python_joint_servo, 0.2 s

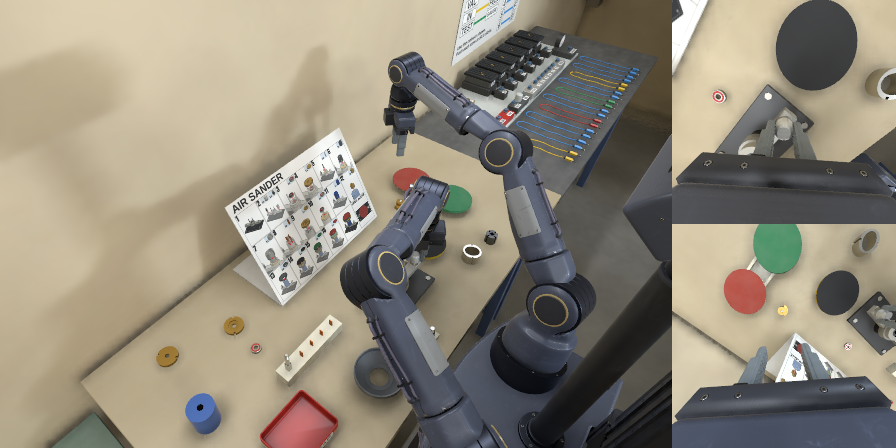R joints 9 45 8 29 -27 103 -57, 598 -377 241, 0 0 -100, -72 70 0, 48. L joints -28 67 45 71 -54 80 -156, 404 -194 82, 4 -1 -100, -82 -57 -3, 24. Torso joints 480. Base. Camera 89 508 969, 44 -54 -72, -77 -63 -1
right.servo_j([0.162, 0.784, 0.142, 0.504, -0.468, 1.804, -0.987])
right.gripper.move(0.048)
left.servo_j([-0.489, 1.165, 0.783, 1.234, -0.946, 1.394, -2.721])
left.gripper.move(0.024)
torso.move(0.480)
base.move(0.000, 0.000, 0.000)

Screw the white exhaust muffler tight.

right.servo_j([0.162, 0.783, 0.142, 0.506, -0.468, 1.804, -0.987])
left.servo_j([-0.488, 1.173, 0.796, 1.235, -0.961, 1.406, -2.831])
left.gripper.move(0.013)
